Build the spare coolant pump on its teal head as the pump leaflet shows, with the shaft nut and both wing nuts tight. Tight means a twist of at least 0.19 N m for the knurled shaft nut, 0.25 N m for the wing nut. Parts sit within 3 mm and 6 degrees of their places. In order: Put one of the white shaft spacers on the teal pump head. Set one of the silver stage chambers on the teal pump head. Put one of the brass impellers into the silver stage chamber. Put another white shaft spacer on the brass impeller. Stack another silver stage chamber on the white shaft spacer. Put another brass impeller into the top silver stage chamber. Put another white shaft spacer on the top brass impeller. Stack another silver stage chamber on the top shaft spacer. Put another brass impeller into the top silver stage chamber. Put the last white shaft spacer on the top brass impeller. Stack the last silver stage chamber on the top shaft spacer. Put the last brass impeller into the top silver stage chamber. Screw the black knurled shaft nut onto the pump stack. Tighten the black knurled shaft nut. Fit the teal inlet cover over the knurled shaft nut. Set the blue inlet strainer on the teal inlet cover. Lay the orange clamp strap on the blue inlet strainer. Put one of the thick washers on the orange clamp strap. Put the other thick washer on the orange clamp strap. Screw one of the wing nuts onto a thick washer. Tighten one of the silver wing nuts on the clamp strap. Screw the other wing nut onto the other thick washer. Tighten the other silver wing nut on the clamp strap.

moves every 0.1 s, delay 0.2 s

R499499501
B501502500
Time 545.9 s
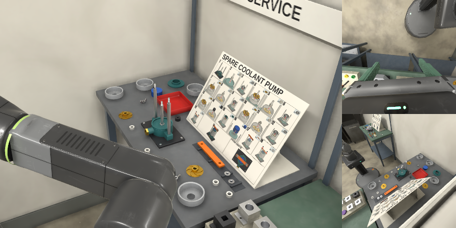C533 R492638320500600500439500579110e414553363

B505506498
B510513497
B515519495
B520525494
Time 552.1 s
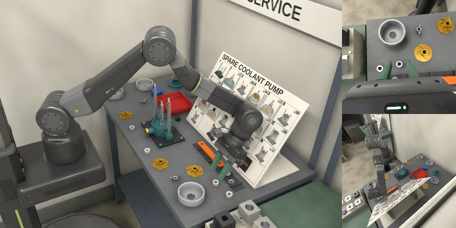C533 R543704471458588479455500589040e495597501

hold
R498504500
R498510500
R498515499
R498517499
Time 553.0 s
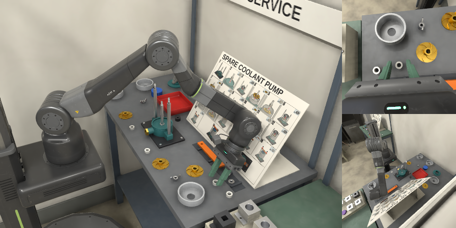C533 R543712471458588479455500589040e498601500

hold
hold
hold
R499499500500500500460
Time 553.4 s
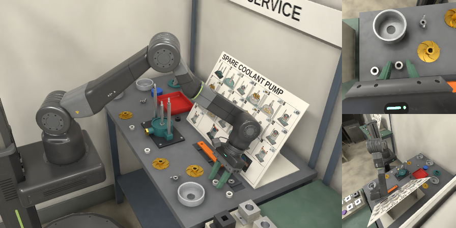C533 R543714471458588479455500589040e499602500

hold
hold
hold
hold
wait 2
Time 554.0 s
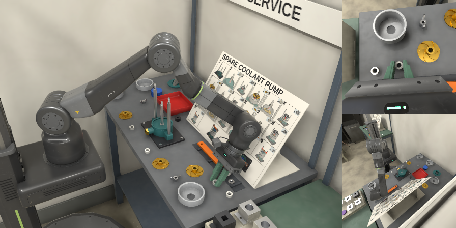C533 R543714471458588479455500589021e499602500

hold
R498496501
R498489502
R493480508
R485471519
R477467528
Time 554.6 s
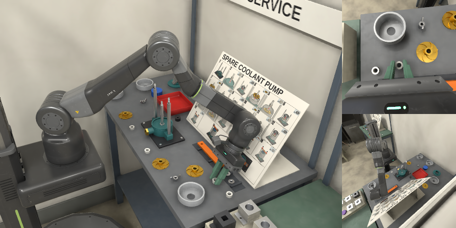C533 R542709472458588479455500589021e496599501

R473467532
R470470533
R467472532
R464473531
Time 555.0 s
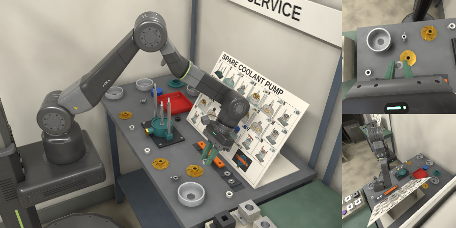C533 R531696486458588479455500589021e485585508

R463473531
R461475531
R460478531
R460479533
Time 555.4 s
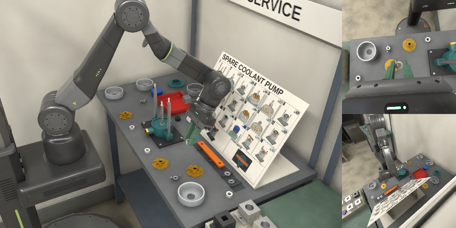C533 R515685499458588479455500589021e470572514

R462479534
R463479536
R465479538
R470481541
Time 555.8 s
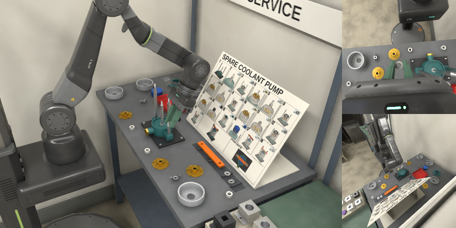C533 R499676514459588479455500589021e454563519

R478484544
R488488548
R501493550
R509500544
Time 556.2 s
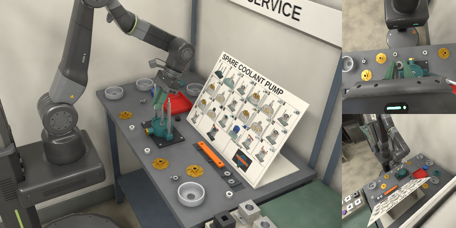C533 R489669533458588478455500589021e444560524

R512507531
R510509517
R505508507
R501506501
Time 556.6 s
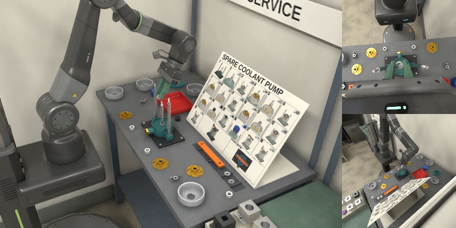C533 R494671547458588479455500589021e449564531

hold
R500501499
hold
R499500500
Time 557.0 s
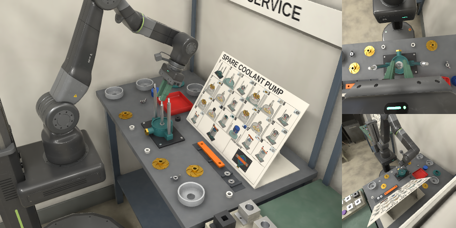C533 R494673548458588479455500589021e450564532

hold
hold
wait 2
R500500498
hold
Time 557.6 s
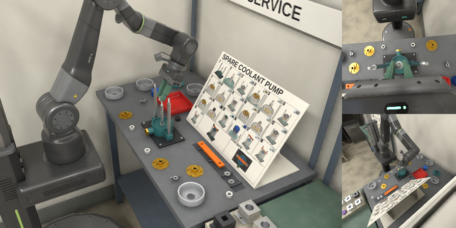C533 R494673548458588479455500589021e450565532

hold
hold
R499503499
R499507498
R500510498
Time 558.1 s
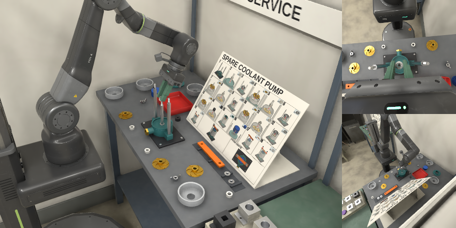C533 R494673547458588479455500589021e451565532

R500511498
R499511499
R498511500
R499513500
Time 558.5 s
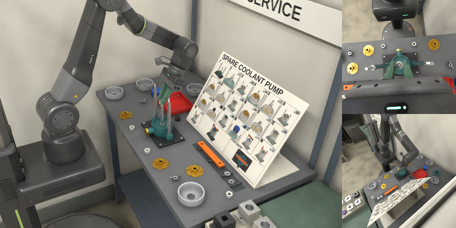C533 R495678547458588479455500589021e453566534

R499518498
R499523498
R498528498
R498531499
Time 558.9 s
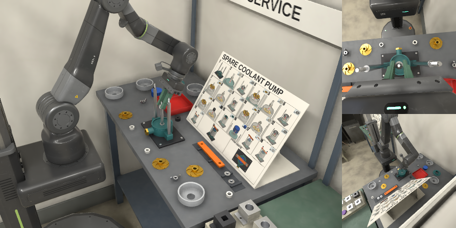C533 R494684547458588479455500589021e457569536

R499531499
R499526499
R499519498
R499512498
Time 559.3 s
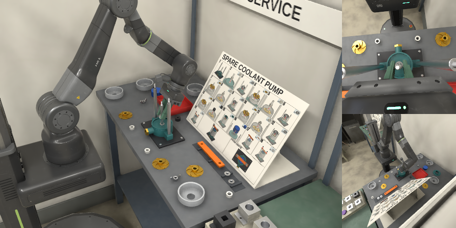C533 R494698547458588479455500589021e463575541

R499507498
hold
R499501499
hold
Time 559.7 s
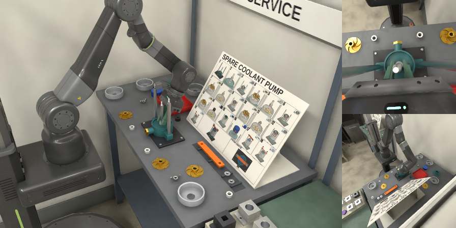C533 R494702547458588479455500589021e465577542

hold
R499501499500500500515
R499501499500500500513
hold
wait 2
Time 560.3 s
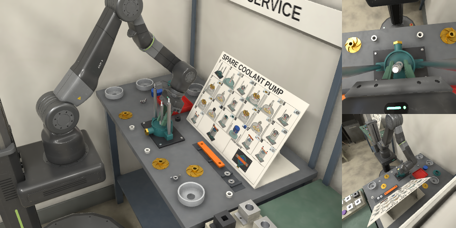C533 R494703547458588479455500589034e465577542

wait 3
R499492499500500500534
R499483499
R499469500
R500457501
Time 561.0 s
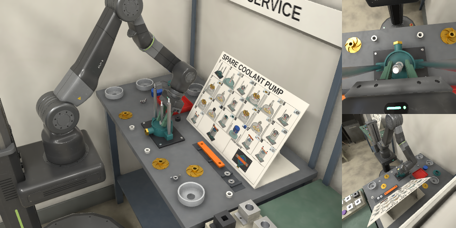C533 R494700547458588479455500589034e463575541

R499449500
R499446498
R497445494500499499500
R495447488501498499500
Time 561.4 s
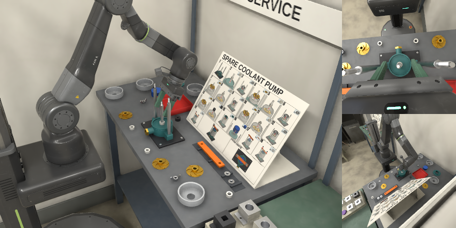C533 R494682547458588479455500589068e453566534

R495454477502496497500
R496463465502494496500
R499477454503493495500
R504491448503493494500
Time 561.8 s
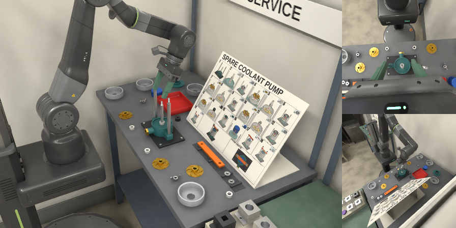C533 R493660540463590479451500587068e439558522

R509503447504492494500
R514512449504492494500
R518517451504492494500
R520521453504492494500
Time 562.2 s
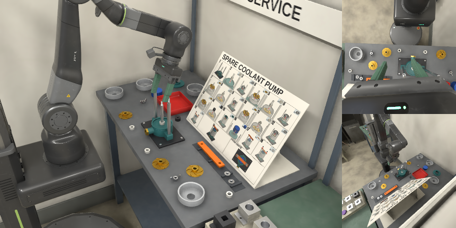C533 R495658518473594481442499581068e434554513

R521523455504491494500
R522524457504491494500
R522526458504492494500
R521529458505492494500
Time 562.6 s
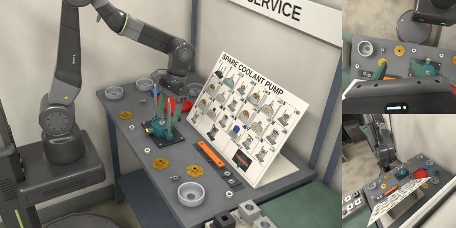C533 R504667498483597485432499573068e440556507

R520531459505492494500
R519531460505492494500
R518531461505492495500
R516532461505492495500
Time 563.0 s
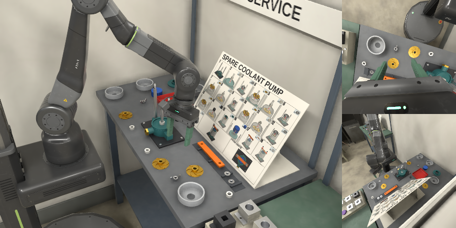C533 R513679480492599491424499565068e452560500

R514533462505494496500
R512533464504496497500
R508529472502497498500
R505522481
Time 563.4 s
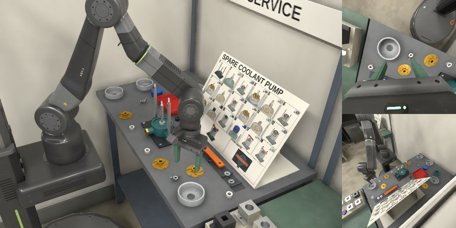C533 R519693463498600499418499557068e465568489

R502514491
R500508497
R499504499
R499502500500500499500
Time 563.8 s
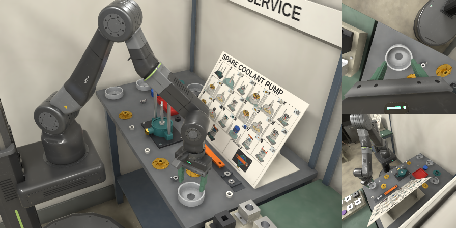C533 R521702456499600500416499555068e470573485

R499501500
hold
hold
hold
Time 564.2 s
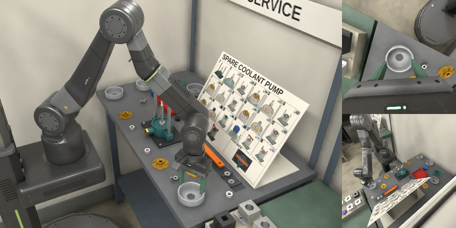C533 R521703455500600500416500555068e471573485

hold
R499499501
R499499502
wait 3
R498500500500500500540
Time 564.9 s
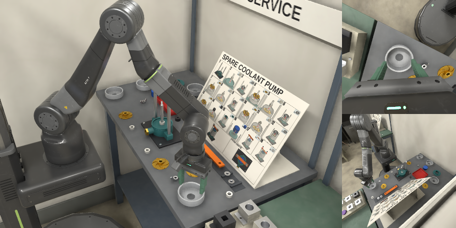C533 R521703456500600500416500555068e470573485

R498501500500500500540
R498502501500500500540
R498502502500500500535
R498502502
R499503501
